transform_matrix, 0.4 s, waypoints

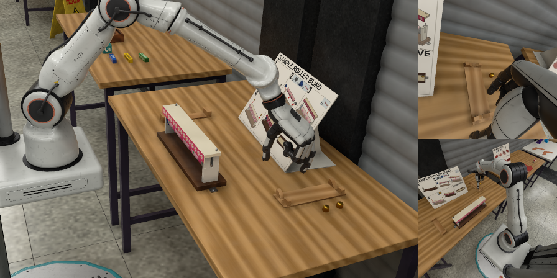R 689 -289 115, -10 11 -99, 75 -65 -15, 62, tips 21 8 177, 21 122 178, 9 62 105, -14 57 94, -30 55 85. Base. Camera -97 -1379 879, 38 79 -47, 91 -41 5
matrix: 0.654 0.750 -0.097 0.689 0.756 -0.645 0.111 -0.289 0.021 -0.146 -0.989 0.115; gripper: 0.062; thumb: 0.021 0.008 0.177; index: 0.021 0.122 0.178; middle: 0.009 0.062 0.105; ring: -0.014 0.057 0.094; little: -0.030 0.055 0.085
base: 0.000 0.000 0.000

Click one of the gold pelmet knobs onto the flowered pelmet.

matrix: 0.799 0.600 -0.046 0.740 0.602 -0.797 0.046 -0.366 -0.009 -0.064 -0.998 0.089; gripper: 0.036; thumb: 0.021 0.026 0.177; index: 0.021 0.102 0.178
